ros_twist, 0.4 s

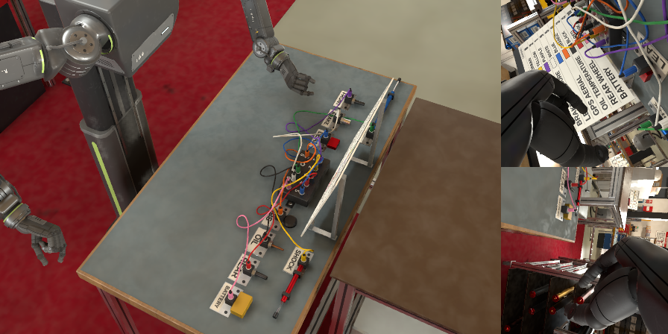R 155 -554 238, 44 -55 -71, 78 62 0, 12, tips 13 22 105, 13 57 105, 6 36 62, -8 34 56, -18 33 50. L 441 347 148, 89 31 -35, -33 95 0, 27, tips 13 -12 104, 13 -67 105, 6 -37 63, -8 -34 56, -18 -33 50. Base. Camera 900 -897 1381, -31 55 -78, 89 46 -3

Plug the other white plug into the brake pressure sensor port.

right_twist: {linear: {x: 0.000, y: 0.000, z: 0.000}, angular: {x: 0.00, y: 0.00, z: 0.00}}
right_gripper: {position: 0.012}
right_thumb: {thumb_x: 0.000, thumb_y: 0.000, thumb_z: 0.000}
right_index: {index_x: 0.000, index_y: 0.000, index_z: 0.000}
right_middle: {middle_x: 0.000, middle_y: 0.000, middle_z: 0.000}
right_ring: {ring_x: 0.000, ring_y: 0.000, ring_z: 0.000}
right_little: {little_x: 0.000, little_y: 0.000, little_z: 0.000}
left_twist: {linear: {x: -0.040, y: -0.011, z: 0.062}, angular: {x: 0.00, y: 0.00, z: 0.00}}
left_gripper: {position: 0.040}
left_thumb: {thumb_x: 0.000, thumb_y: 0.013, thumb_z: 0.000}
left_index: {index_x: 0.000, index_y: -0.010, index_z: 0.000}
left_middle: {middle_x: 0.000, middle_y: 0.000, middle_z: 0.000}
left_ring: {ring_x: 0.000, ring_y: 0.000, ring_z: 0.000}
left_little: {little_x: 0.000, little_y: 0.000, little_z: 0.000}
cmd_vel: {linear: {x: 0.000, y: 0.000}, angular: {z: 0.000}}
